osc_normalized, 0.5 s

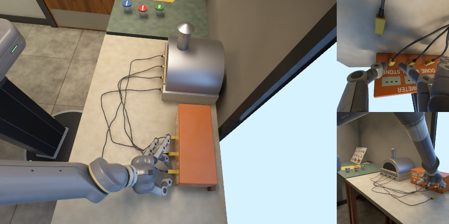R 741 -180 65, 63 28 -72, -29 95 11, 29, tips 0 -27 176, 30 121 161, 0 25 179, -30 120 161. Camera 699 -285 738, 1 46 -89, 99 15 9

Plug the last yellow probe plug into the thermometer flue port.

[-0.152, -0.115, 0.052, -0.060, 0.053, -0.120, 0.61, 0.000, 0.000, 0.000, 0.000, 0.007, -0.006, 0.000, 0.000, 0.000, 0.000, 0.000, 0.000]
